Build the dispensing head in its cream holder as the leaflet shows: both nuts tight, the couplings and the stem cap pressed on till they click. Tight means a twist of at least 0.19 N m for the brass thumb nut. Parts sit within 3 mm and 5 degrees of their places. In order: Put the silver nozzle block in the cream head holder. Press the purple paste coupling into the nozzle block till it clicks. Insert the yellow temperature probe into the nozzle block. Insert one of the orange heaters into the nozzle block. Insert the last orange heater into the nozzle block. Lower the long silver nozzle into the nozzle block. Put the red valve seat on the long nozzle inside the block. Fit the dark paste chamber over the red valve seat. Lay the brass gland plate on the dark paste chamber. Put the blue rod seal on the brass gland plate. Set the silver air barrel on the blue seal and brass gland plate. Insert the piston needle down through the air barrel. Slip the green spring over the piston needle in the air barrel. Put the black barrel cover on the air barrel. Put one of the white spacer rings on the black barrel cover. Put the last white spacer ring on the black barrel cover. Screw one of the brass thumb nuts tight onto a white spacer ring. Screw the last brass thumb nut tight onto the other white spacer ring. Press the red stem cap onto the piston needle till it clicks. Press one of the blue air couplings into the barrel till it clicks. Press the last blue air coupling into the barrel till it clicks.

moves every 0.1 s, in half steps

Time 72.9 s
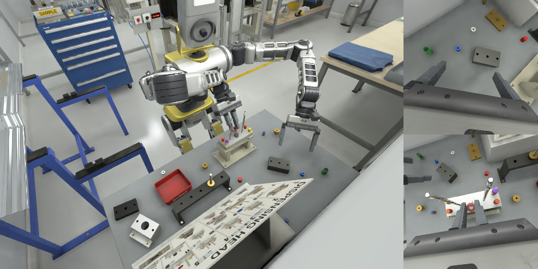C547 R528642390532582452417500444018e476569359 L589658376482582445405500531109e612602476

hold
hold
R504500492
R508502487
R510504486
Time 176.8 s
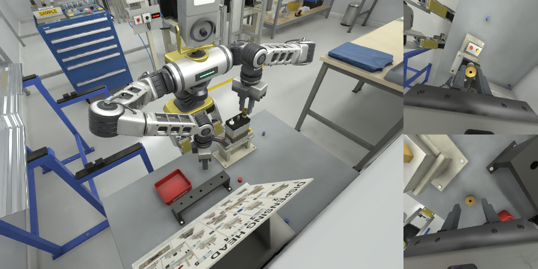C547 R495666367500600500508500400049e431583348 L536620393500600500570500429023e592585434

L499502498500522500500
L499502498500504500500
hold
L499502498500500500511
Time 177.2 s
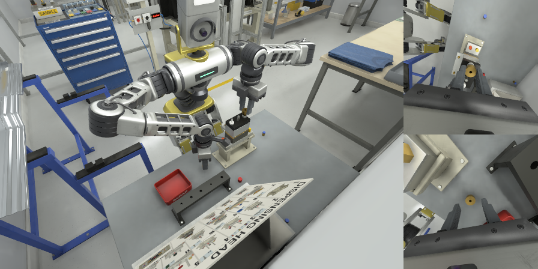C547 R495666367500600500508500400049e431583348 L536620393500600500567500425029e592585434

hold
L500498500500492500500
L500498500500454500500e501482508
L500498500500414500500
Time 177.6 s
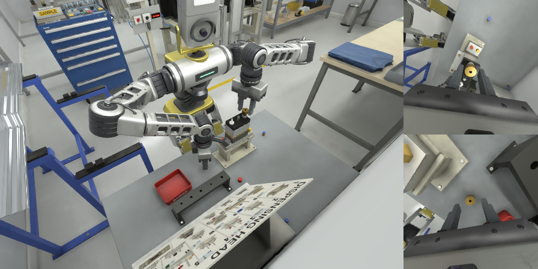C547 R495666367500600500508500400049e431583348 L536620393500600500581500442034e592584434

L500498500500396500500
L500500500500392500500
L500500500500390500500e500474513
L500500500500392500500
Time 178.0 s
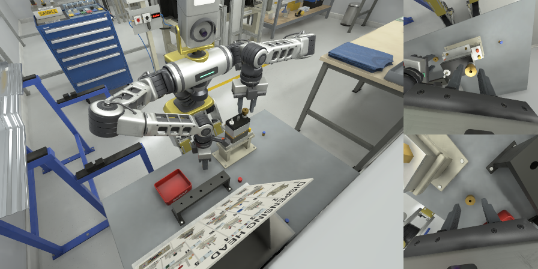C547 R495666367500600500508500400049e431583348 L536620393500600500598500518034e591579436

L500500500500392500500
L500500500500392500500e496472514
L500500500500392500500
L500498500500392500500
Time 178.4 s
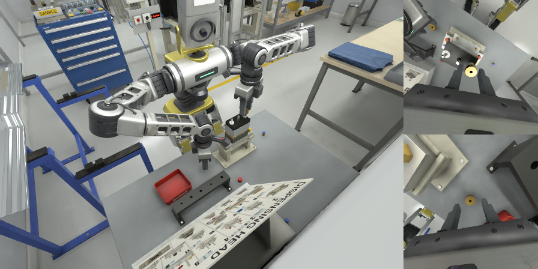C547 R495666367500600500508500400049e431584348 L536620393500600500564500577034e590573439

L500500500500392500500
L500500500500390500500e492470515
L501500502500390500500
L500498500499392498500
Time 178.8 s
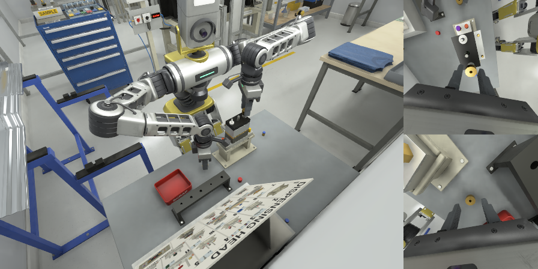C547 R495666367500600500508500400049e431584348 L536620393500600500489500599034e589568442

L500500500499392498500
L500500500500392500500e486468515
L500500500498392501500
L500500500498392501500
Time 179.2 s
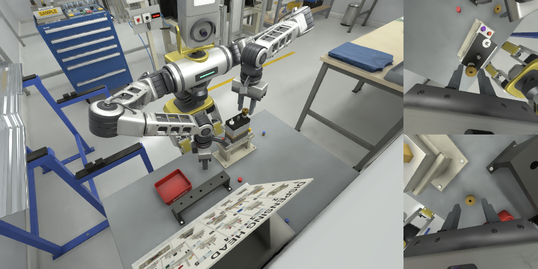C547 R495666367500600500508500400049e431584348 L536620393500600500415500553034e586561444

L500500500500392500500e481468514
L500500500500392500500
L500500500500392500500
L500500500500392500500e473466515
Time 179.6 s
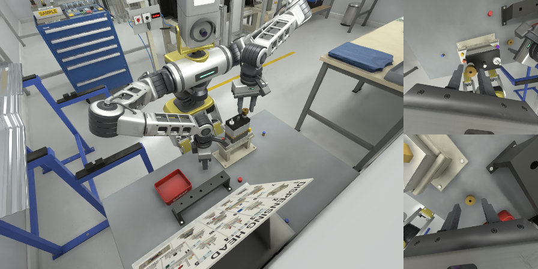C547 R495666367500600500508500400049e431583348 L536620393500600500403500477034e582555447

L500500500500392500500
L500500500500392500500
L500500500500392500500
L500498500500392500500e459466517
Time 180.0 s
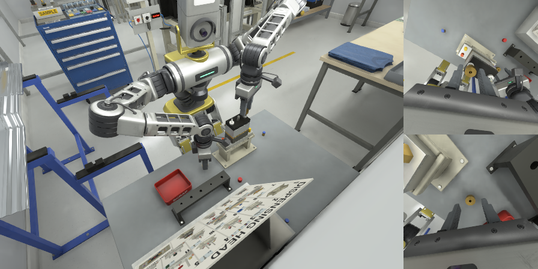C547 R495666367500600500508500400049e431583348 L536620393500600500441500419034e575548450

L500500500500392500500
L500500500500392500500
L500500500500392500500e473482508
L500500500500400500500
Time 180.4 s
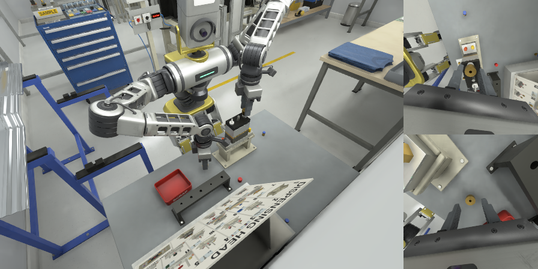C547 R495666367500600500508500400049e431583348 L536620393500600500526500403034e567542453

L500500500500436500500
hold
L500500500500496500500
hold
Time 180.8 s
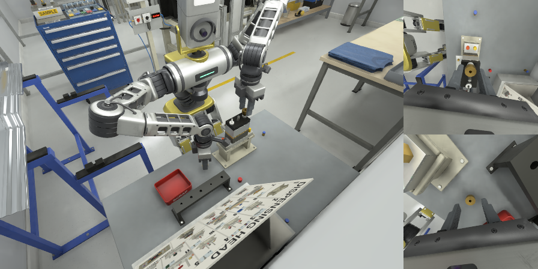C547 R495666367500600500508500400049e431583348 L536620393500600500544500410034e564540454

hold
L500500500500502500466
L501500502
hold
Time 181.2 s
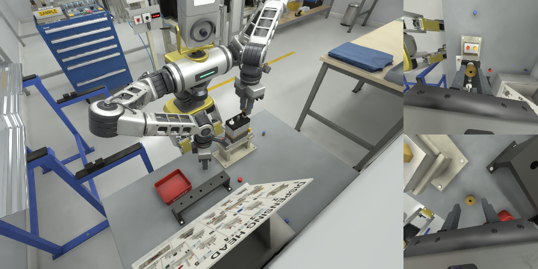C547 R495666367500600500508500400049e431583348 L536620393500600499544499410025e564540454

hold
L503500501502506499500
L503500501502544499500
L503500501502584499500
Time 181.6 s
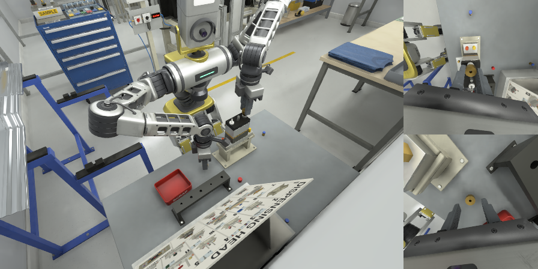C547 R495666367500600500508500400049e431583348 L536620393500600500532500405025e566541454

L503500501500604500500
L503500501500610500500
L502500499502610499500
L502500499500610500500
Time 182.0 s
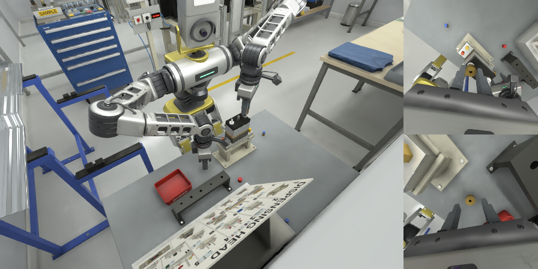C547 R495666367500600500508500400049e431583348 L536620393500600500447500415025e576548451

L500500500500608500500
L500500500500608500500
L500500500500608500500e523530486
L500500500500608500500
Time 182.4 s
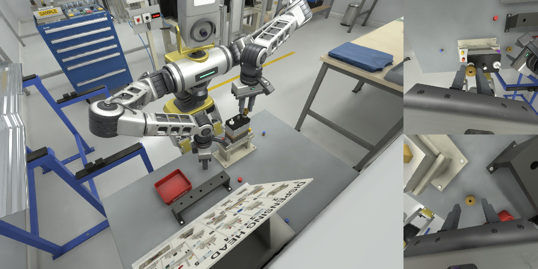C547 R495666367500600500508500400049e431584348 L536620393500600500402500479025e582555447

L500500500500608500500
L500500500500608500500
L500500500500608500500e517528486
L500500500500610500500
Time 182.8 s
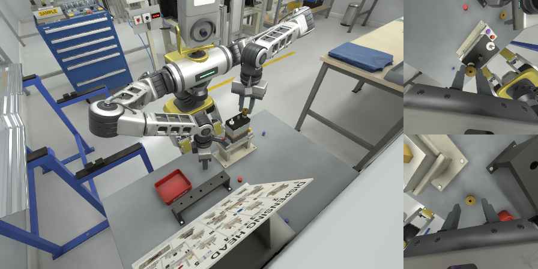C547 R495666367500600500508500400049e431583348 L536620393500600500417500556025e586562444

L500500500500610500500
L500500500500608500500
L500500500500608500500e509526489
L500500500500608500500
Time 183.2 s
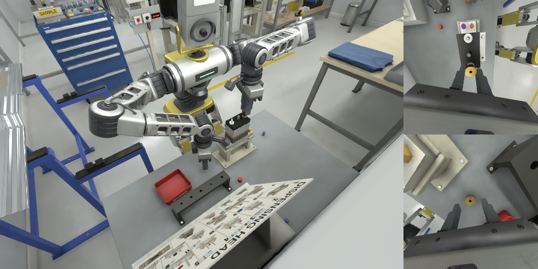C547 R495666367500600500508500400049e431584348 L536620393500600500473500596025e589569441

L500500500500608500500
L500500500500608500500
L500500500500608500500e505522490
L500500500500610500500
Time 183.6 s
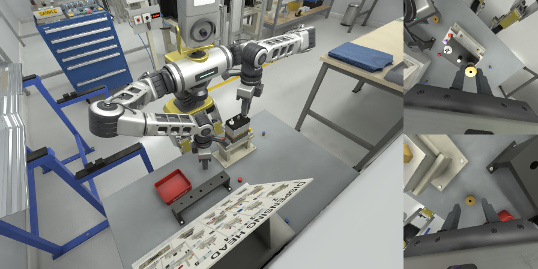C547 R495666367500600500508500400049e431583348 L536620393500600500558500581025e591574439

L500500500500610500500
L501500502500608500500
L501500502500608500500
L501500502500608500500e499506496
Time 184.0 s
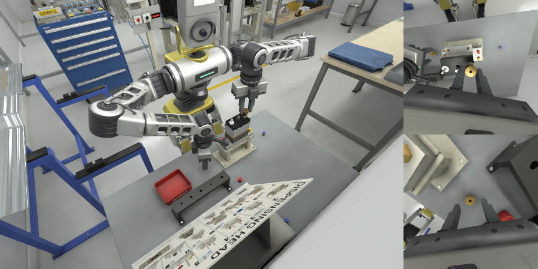C547 R495666367500600500508500400049e431584348 L536620393500600500597500525025e592580436

L501500502500608500500e499494503
L501500502500608500500
L501500502502610499500
L501500502502602499500e499518490
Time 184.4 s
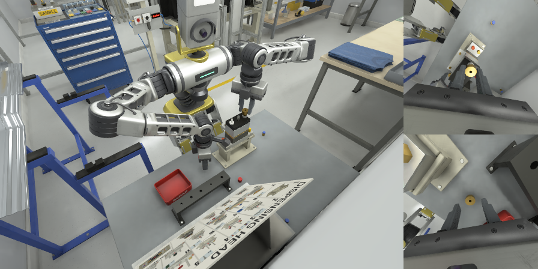C547 R495666367500600500508500400049e431584348 L536620393500600500585500448025e592582435

L501500502500564500500
L501500502500524500500
hold
hold
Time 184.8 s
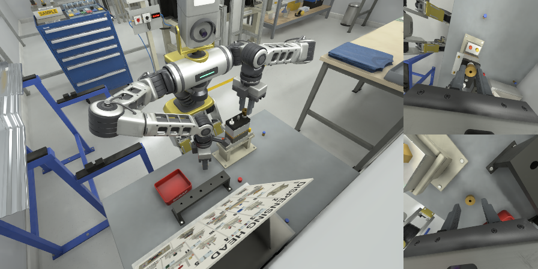C547 R495666367500600500508500400049e431584348 L536620393500600500567500425025e592584435

L501500502500500500510
L501500502500500500509
hold
hold
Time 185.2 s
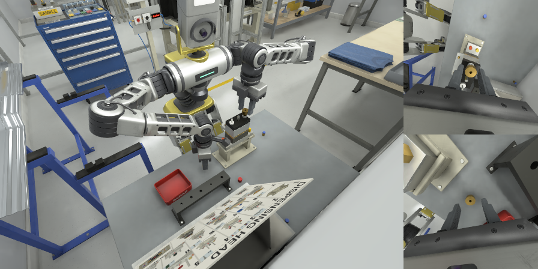C547 R495666367500600500508500400049e431584348 L536620393500600500566500425034e592584435

L499500498500492500500
L500500500500454500500
L500500500500414500500
L500500500500396500500e497474509
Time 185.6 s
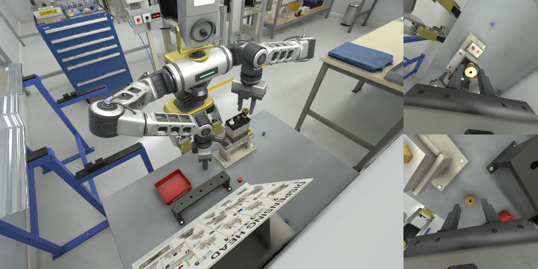C547 R495666367500600500508500400049e431584348 L536620393500600500591500459034e592582435

L500500500500392500500
L500500500500392500500
L500500500500392500500e497474511
L500500500500390500500
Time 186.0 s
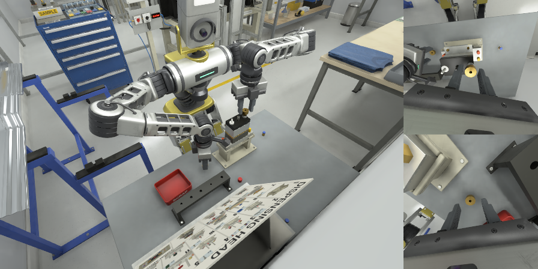C547 R495666367500600500508500400049e431583348 L536620393500600500593500537034e591576438

L500498500500390500500
L500500500500392500500e494472514
L500500500500392500500
L500500500498392501500
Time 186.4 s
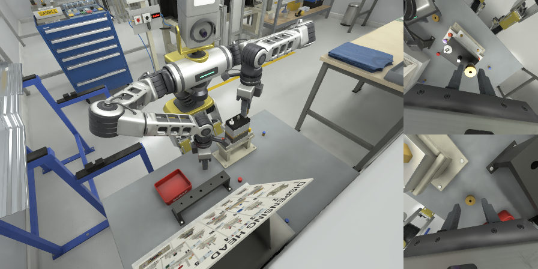C547 R495667367500600500508500400049e431584348 L536620393501600500547499588034e590570440

L500500500498392501500e492470515
L500500500500392500500
L500498500500392500500
L500500500500392500500
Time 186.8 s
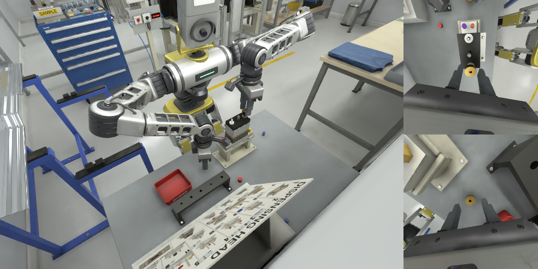C547 R495666367500600500508500400049e431583348 L536620393500600500470500595034e587564443

L500500500500392500500e484468516
L500500500500392500500
L500498500498392501500
L500500500498392501500e480466517
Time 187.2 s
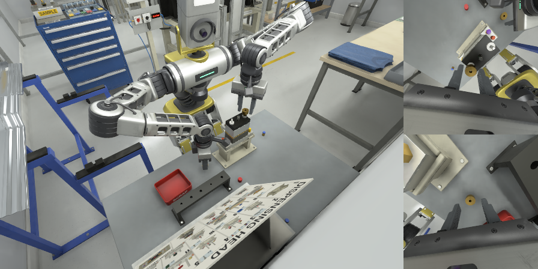C547 R495666367500600500508500400049e431584348 L536620393500600500407500536034e584558446

L500500500500392500500
L500500500500392500500
L500500500500392500500e469466516
L500500500500392500500
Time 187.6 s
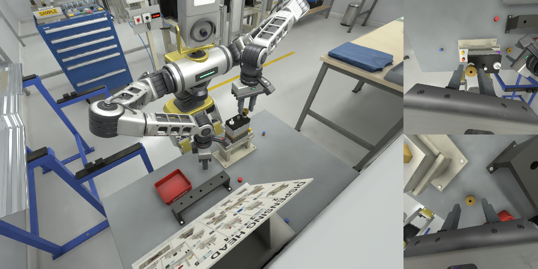C547 R495666367500600500508500400049e431583348 L536621393500600500406500467034e578551449

L500500500500392500500
L500500500500392500500
L500500500500392500500
L500498500500390500500
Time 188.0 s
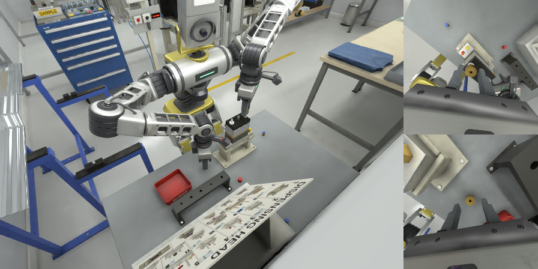C547 R495666367500600500508500400049e431583348 L536621393500600500458500409034e571544452

L500500500500392500500e473482508
L500500500500392500500e489492504
L500500500500400500500
L500500500500436500500
